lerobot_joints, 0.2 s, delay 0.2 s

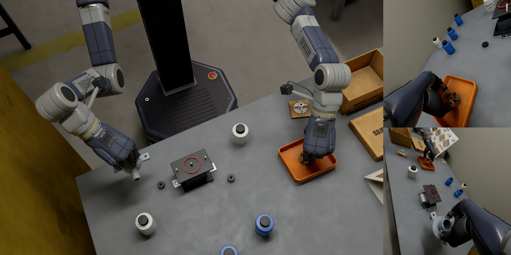R joints 14 63 8 70 26 -111 -46, 598 -273 161, -1 0 -100, 75 66 -1, 13, tips 15 26 124, 15 65 126, 6 45 63, -10 43 56, -22 42 51. L joints 20 72 -51 37 65 -62 -30, 724 187 43, 2 1 -100, -82 57 -2, 10, tips 15 -30 124, 16 -64 126, 7 -45 63, -10 -42 56, -22 -42 51. Torso joints 530. Base. Camera 1059 -171 1027, -48 8 -87, 34 93 -10
{"right_j1.pos": 14.0, "right_j2.pos": 62.7, "right_j3.pos": 8.3, "right_j4.pos": 70.0, "right_j5.pos": 25.9, "right_j6.pos": -110.9, "right_j7.pos": -45.8, "right_grip.pos": 14, "right_thumb_x.pos": 15.2, "right_thumb_y.pos": 26.2, "right_thumb_z.pos": 124.2, "right_index_x.pos": 14.9, "right_index_y.pos": 64.8, "right_index_z.pos": 125.7, "right_middle_x.pos": 6.2, "right_middle_y.pos": 44.6, "right_middle_z.pos": 62.8, "right_ring_x.pos": -9.9, "right_ring_y.pos": 43.1, "right_ring_z.pos": 55.6, "right_little_x.pos": -21.7, "right_little_y.pos": 41.6, "right_little_z.pos": 51.0, "left_j1.pos": 19.9, "left_j2.pos": 71.7, "left_j3.pos": -51.3, "left_j4.pos": 37.1, "left_j5.pos": 65.3, "left_j6.pos": -61.9, "left_j7.pos": -30.3, "left_grip.pos": 10, "left_thumb_x.pos": 15.4, "left_thumb_y.pos": -29.8, "left_thumb_z.pos": 124.3, "left_index_x.pos": 15.6, "left_index_y.pos": -64.0, "left_index_z.pos": 126.0, "left_middle_x.pos": 6.6, "left_middle_y.pos": -44.8, "left_middle_z.pos": 63.5, "left_ring_x.pos": -10.0, "left_ring_y.pos": -42.0, "left_ring_z.pos": 56.1, "left_little_x.pos": -22.0, "left_little_y.pos": -42.1, "left_little_z.pos": 50.8, "t1.pos": 530.0, "forward.pos": 0.0, "left.pos": 0.0, "turn_left.pos": 0.0}

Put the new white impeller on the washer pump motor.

{"right_j1.pos": 14.0, "right_j2.pos": 62.7, "right_j3.pos": 8.3, "right_j4.pos": 70.0, "right_j5.pos": 25.8, "right_j6.pos": -110.9, "right_j7.pos": -45.8, "right_grip.pos": 0, "right_thumb_x.pos": 17.7, "right_thumb_y.pos": 48.1, "right_thumb_z.pos": 117.5, "right_index_x.pos": 17.8, "right_index_y.pos": 44.8, "right_index_z.pos": 118.4, "right_middle_x.pos": 6.2, "right_middle_y.pos": 44.6, "right_middle_z.pos": 62.7, "right_ring_x.pos": -10.0, "right_ring_y.pos": 43.4, "right_ring_z.pos": 55.3, "right_little_x.pos": -21.2, "right_little_y.pos": 40.9, "right_little_z.pos": 51.1, "left_j1.pos": 31.7, "left_j2.pos": 67.7, "left_j3.pos": -51.9, "left_j4.pos": 55.6, "left_j5.pos": 69.1, "left_j6.pos": -72.9, "left_j7.pos": -34.9, "left_grip.pos": 27, "left_thumb_x.pos": 15.4, "left_thumb_y.pos": -18.5, "left_thumb_z.pos": 124.3, "left_index_x.pos": 14.7, "left_index_y.pos": -75.6, "left_index_z.pos": 125.9, "left_middle_x.pos": 6.6, "left_middle_y.pos": -43.9, "left_middle_z.pos": 73.2, "left_ring_x.pos": -9.9, "left_ring_y.pos": -40.6, "left_ring_z.pos": 62.4, "left_little_x.pos": -22.0, "left_little_y.pos": -40.0, "left_little_z.pos": 55.8, "t1.pos": 529.9, "forward.pos": 0.0, "left.pos": 0.0, "turn_left.pos": 0.0}
